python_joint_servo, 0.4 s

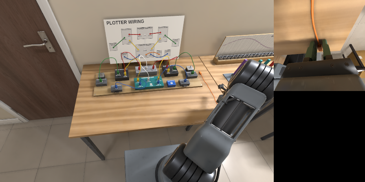R joints 49 47 90 -12 51 134, 353 -389 17, -20 -1 -98, 8 -100 -1, 21. Torso joints 471. Base. Head -7 52. Camera 15 158 693, 62 -7 -78, -11 -99 0
arm.servo_j([0.863, 0.818, 1.574, -0.207, 0.885, 2.341])
arm.gripper.move(0.021)
torso.move(0.471)
base.move(0.000, 0.000, 0.000)
head.move(-0.113, 0.899)

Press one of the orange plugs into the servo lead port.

arm.gripper.move(0.000)
